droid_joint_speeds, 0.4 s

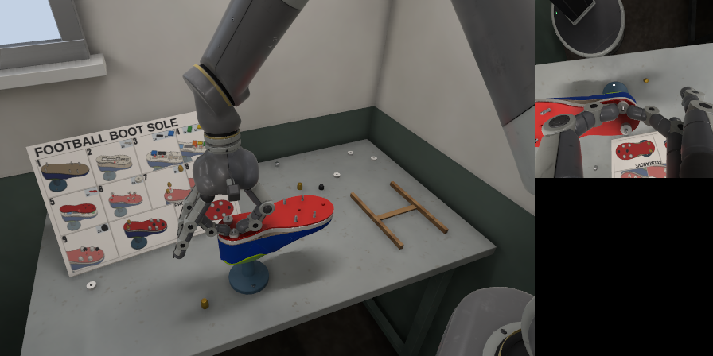R joints 18 32 7 108 -14 55 -74, 541 -83 170, -10 10 -99, 68 73 0, 11, tips 0 -20 158, 30 100 174, 0 14 160, -30 96 176. Torso joints 805. Base. Camera 190 271 656, 48 -65 -59, -81 -59 -2

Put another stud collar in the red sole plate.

[0.00, 0.00, 0.00, 0.00, 0.00, 0.00, 0.00, 0.91, 0.000, -0.013, 0.004, 0.000, 0.000, 0.000, 0.000, 0.020, 0.008, 0.000, 0.002, 0.001, 0.000, 0.000, 0.000, 0.000]
